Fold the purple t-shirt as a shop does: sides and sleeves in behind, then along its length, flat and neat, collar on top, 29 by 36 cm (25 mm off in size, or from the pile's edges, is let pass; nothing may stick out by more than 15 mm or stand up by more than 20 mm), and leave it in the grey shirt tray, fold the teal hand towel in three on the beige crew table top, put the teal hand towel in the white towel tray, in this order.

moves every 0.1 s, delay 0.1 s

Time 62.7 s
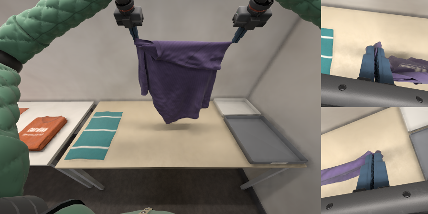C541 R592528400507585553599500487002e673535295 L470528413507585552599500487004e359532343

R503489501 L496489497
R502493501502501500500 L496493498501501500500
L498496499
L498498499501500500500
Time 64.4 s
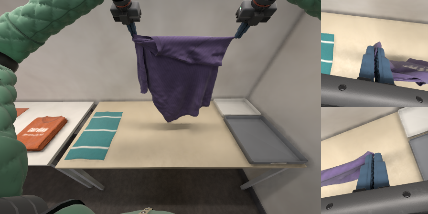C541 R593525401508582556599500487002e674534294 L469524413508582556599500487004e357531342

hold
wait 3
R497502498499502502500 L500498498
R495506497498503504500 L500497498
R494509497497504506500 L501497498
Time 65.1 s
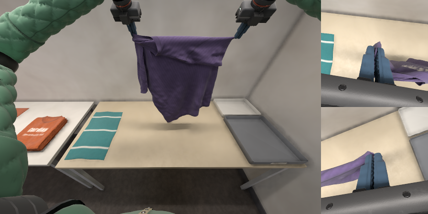C541 R593525401507583555599502485002e674534294 L469524413508582556599500486004e357531342

R494509497496504507500 L502497498
R492510497496504508500 L503496497
R491511497496505508500 L503496497
R490512496495505509500 L503496497
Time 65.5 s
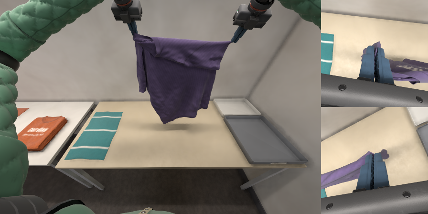C541 R590530400501586551597511480002e673536295 L470523412508582556599500486004e358531342

R490513496494506510500 L503495497
R490513496495506510500 L503495497
R489514496495506510500 L504495497
R488515496494506511500 L504495496
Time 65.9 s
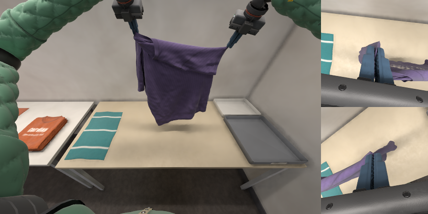C541 R586535399493589545593522470002e673540296 L472522412508582556599500487004e359530343

R487515497493507512500 L505494496
R487515496493507513500 L505493496
R487515496494507513500 L505493497
R487516496494507513500 L505494496
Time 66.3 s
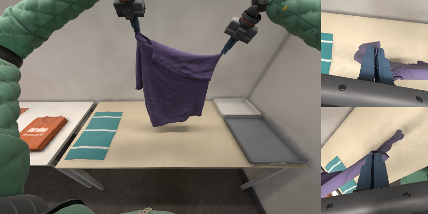C541 R581542398481591537585534459002e673545297 L474520411508582556599500486004e361529344

R486517496493508514500 L505494496
R486516496493508514500 L505493496
R486517497492508514500e499516503 L505493496
R485517497492508514500 L505493496
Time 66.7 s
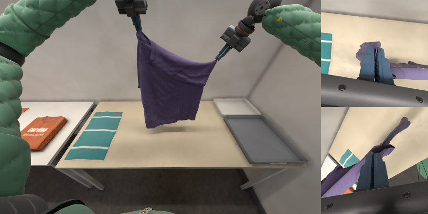C541 R576550397468589532571545446002e674551297 L476518410508582556599500486004e363527345

R485517497493508515500 L505493496
R485516496493508515500 L505493496
R485517496492508515500 L506494496
R484517497492508515500 L506493496
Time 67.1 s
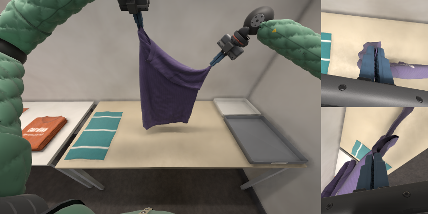C541 R570557397453584527554551433002e675557295 L479516409508582556599500486004e365525346

R484517497493508515500 L505493497
R485517497493509515500 L505493497
R485517497492509515500 L505493496
R485516498492508515500 L505492495e508495504
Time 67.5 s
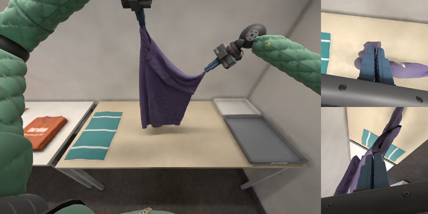C541 R564565396439575525534553422002e676565293 L482514408508582556599500486004e368524348

R485516498493508515500 L505493496
R485516498493508515500 L505493496
R485515497493508515500 L505494496
R486516498493508515500 L504493496
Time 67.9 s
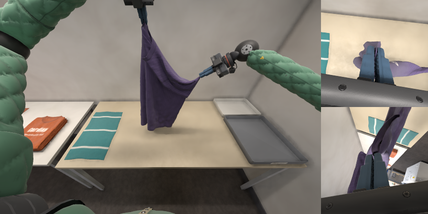C541 R558572396427564525513549414002e677573291 L484512407508582556599500486004e370522348

R486516498493508514500e499518497 L504494497
R486515498493508514500 L504494497
R487513499493508514500 L504493496
R487514499493508514500 L504493496
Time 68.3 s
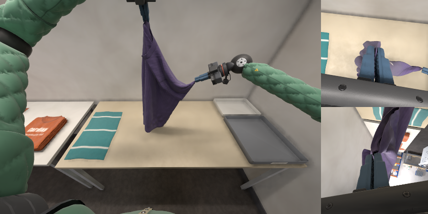C541 R553579396418550528494540409002e678579287 L486509407508582556599500486004e372520349

R487513499493507513500 L505493496
R488513498494507512500 L504494497
R488513498494507512500 L503494497
R489513498494507512500 L503494497
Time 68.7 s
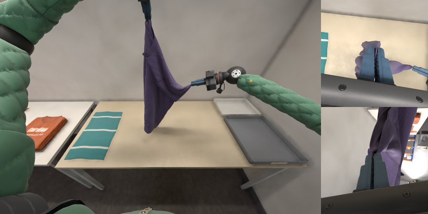C541 R548585396413538533477529407002e678587285 L489508406508582556599500486004e374518350

R489510499494506511500 L503494496
R490510499495506510500 L503495496
R490511499495506510500 L503495497
R491510499496505510500 L502495497
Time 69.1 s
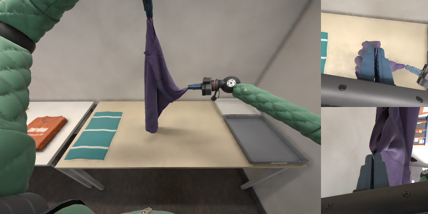C541 R544590396411527538465516408002e677593282 L491506405508582556599500486004e376517351

R492508499496505509500 L502495497
R492507499496505508500 L501496497e504496501
R493507499496504507500 L501496497e502492499
R493506499497504506500 L500496497e503490498
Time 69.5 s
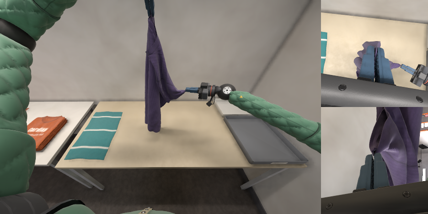C541 R541595396411518543458506410002e676598281 L492505405507582556599500486004e377516351

R494505499497503505500 L501496497e502492498
R496502499498502503500 Le503496500
hold
hold
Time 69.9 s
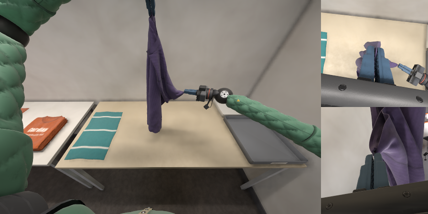C541 R540597396412514545454500411002e676601280 L493504404508582556599500486004e377511349

hold
L498498499
hold
R498498498 L497498498
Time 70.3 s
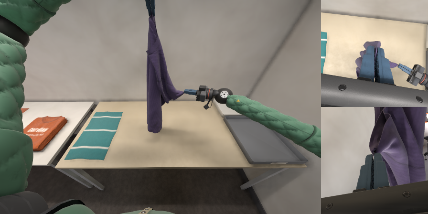C541 R540597396412514545454500411002e676601280 L493505405508582556599500486004e377511349

hold
L497498498
R498498499 L498498498
hold
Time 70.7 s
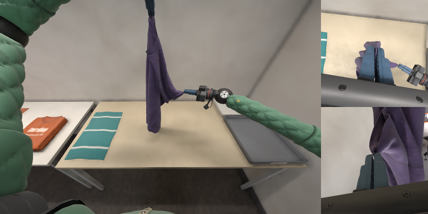C541 R540597396412514545454500411002e676600280 L492505405508582556599500486004e376511349

hold
R498499499500500500540
R498498498500500500540
R499498498500500500540
R499498499500500500540
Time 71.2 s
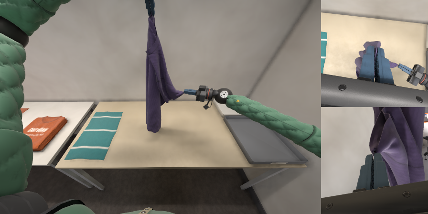C541 R540597396412514545454500411007e676601280 L492505405508582556599500486004e376511349

R498499499500500500540
R498498499500500500523
hold
hold
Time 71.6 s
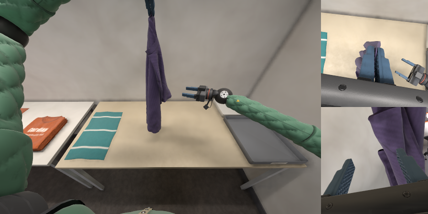C541 R540597396412514545454500411070e676601280 L492505405508582556599500486004e376511349

hold
hold
hold
hold
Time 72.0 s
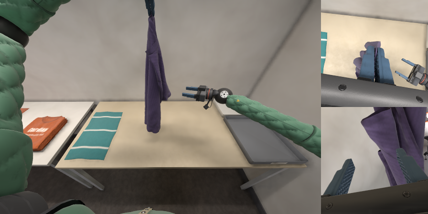C541 R540597396412514545454500411070e676601280 L492505405508582556599500486004e376511349

hold
hold
hold
hold
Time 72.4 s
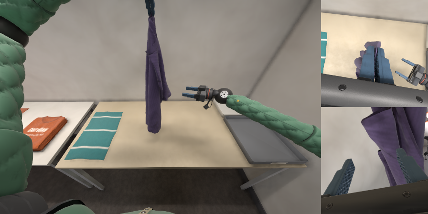C541 R540597396412514545454500411070e676601280 L492505405508582556599500486004e376511349

hold
hold
hold
hold
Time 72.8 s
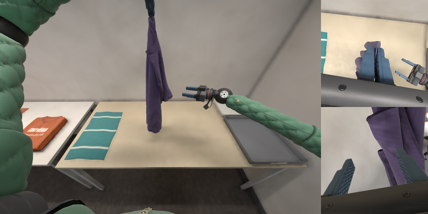C541 R540597396412514545454500411070e676601280 L492505405508582556599500486004e376511349

hold
hold
hold
hold
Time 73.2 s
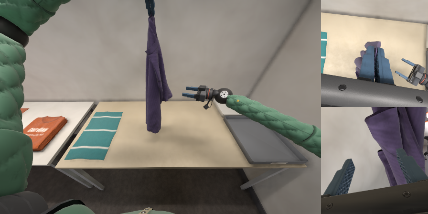C541 R540597396412514545454500411070e676601280 L492505405508582556599500486004e376511349

hold
hold
hold
hold
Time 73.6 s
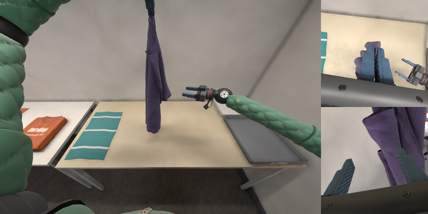C541 R540597396412514545454500411070e676601280 L492505405508582556599500486004e376511349

hold
hold
hold
hold
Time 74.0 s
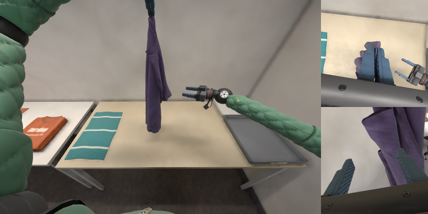C541 R540597396412514545454500411070e676601280 L492505405508582556599500486004e376511349

hold
hold
hold
hold
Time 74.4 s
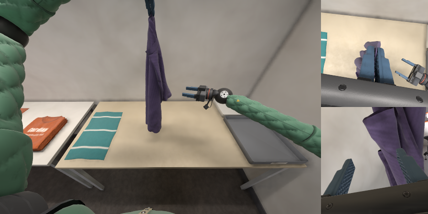C541 R540597396412514545454500411070e676601280 L492505405508582556599500486004e376511349

hold
hold
hold
hold
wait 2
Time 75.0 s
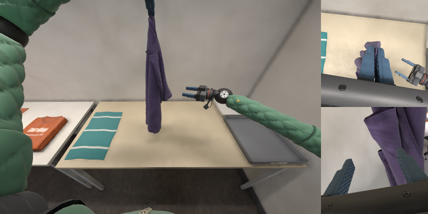C541 R540597396412514545454500411070e676601280 L492505405508582556599500486004e376511349

hold
hold
hold
hold
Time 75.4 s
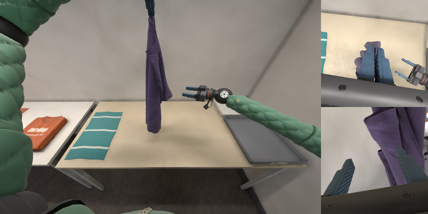C541 R540597396412514545454500411070e676601280 L492505405508582556599500486004e376511349

hold
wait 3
R498497496501501500503
R496494493501502500496
R494489488500504500500
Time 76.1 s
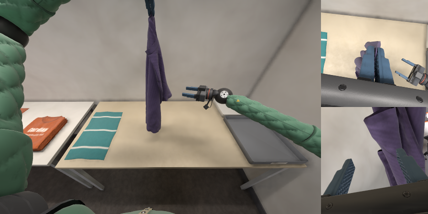C541 R540597396412514546454500411070e676600280 L492505405508582556599500486004e376511349

R493486485500505500492
R492485483500505500500e507470504
R492486484500505500500e504478504
R491486485500505500500e500495503
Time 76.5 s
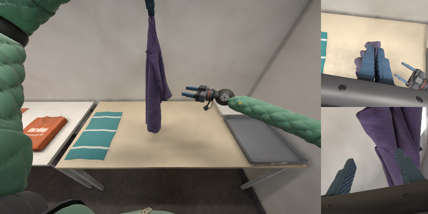C541 R538593391415513551449500414065e680588280 L492504404508582556599500486004e376511349

R491487485500505500500
R490486483500506500500e492530499
R490484481500507500497e490533499
R488480479501508500507e487536501
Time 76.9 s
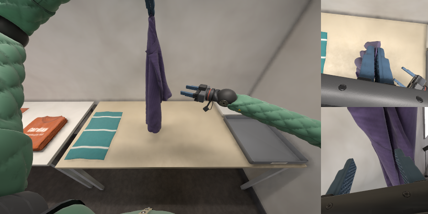C541 R535587385419513557442500418065e680592278 L492504405508582556599500486004e376511349

R487479478501508501505
R487479480501509501500
R487481483501509501507
R486483485501508500500
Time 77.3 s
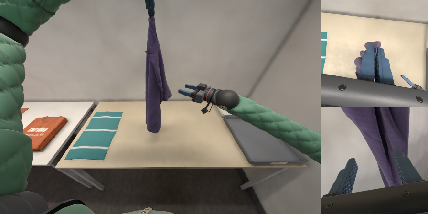C541 R531580377426512566433500426060e674607278 L492504405508582556599500486004e376511349

R485484488501508500500
R483484489500508501500e475521524
R480484489500508501497e472520528
R478483489501509500500e467519532
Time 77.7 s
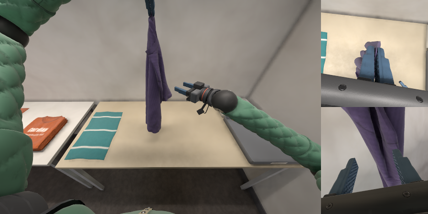C541 R525573372434512574425500434058e666617284 L492504405508582556599500486004e376511349

R477484490501509500500
R478485491501508500500
R480486492500508501496
R483488493500506501500
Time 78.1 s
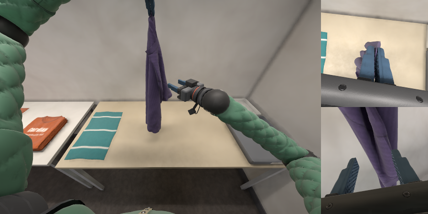C541 R517567369444511582418500443055e652625297 L492504405508582556599500486004e377511349

R486491494501505500500e466521517
R489492495501504500500e445550506
R490493495e423572495
Re411578484
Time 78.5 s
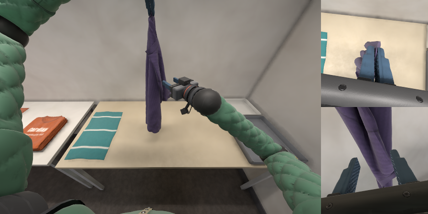C541 R511563367450510586414500450051e635635305 L492504405508582556599500486004e377511349

R499499498500502500503e415568478
R502501499e444543482
Re479516490
R503499499500500500496
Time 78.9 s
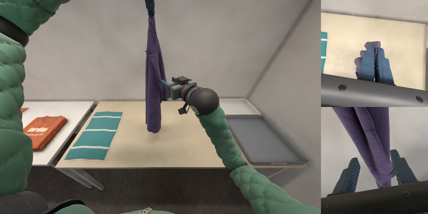C541 R510563366451510587413500451054e604661300 L492504405508582556599500486004e377511349

hold
hold
hold
hold
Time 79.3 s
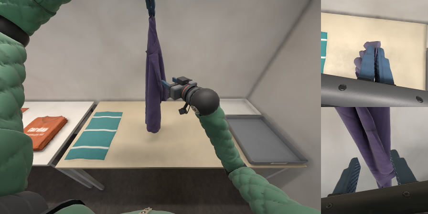C541 R510563366451510587413500451050e603661299 L493505405508582556599500486004e377511349

hold
hold
hold
hold
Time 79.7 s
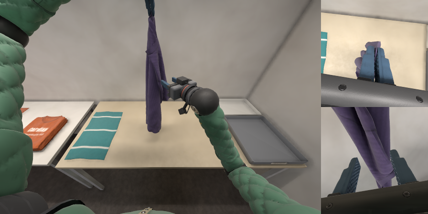C541 R510563366451510587413500451050e603661300 L492504405508582556599500486004e377511349

R502499499
R503499499
R504499499
R503499498
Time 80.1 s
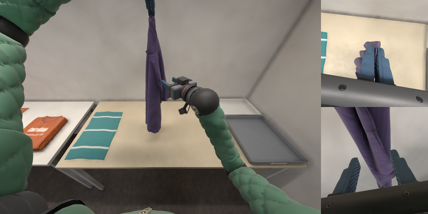C541 R510563366451510587413500451050e604661299 L493504405508582556599500486004e377511349

hold
hold
hold
hold
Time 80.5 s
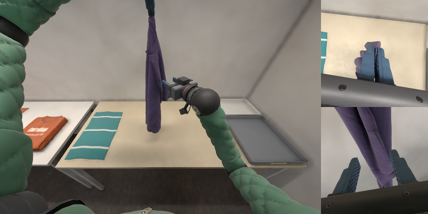C541 R511563366451510587413500451050e604661299 L492504405508582556599500486004e377511349

hold
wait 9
R500498500498500498503
R499498502494499496496
R497498504491497494500
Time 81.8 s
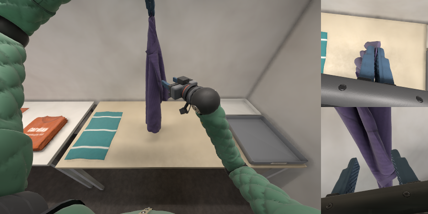C541 R510563367451513586413500451053e604661300 L493504405508582556599500486004e377511349

R496499506489496493491
R496498506488496493500
R497498505488497493500
R498498504490497494500
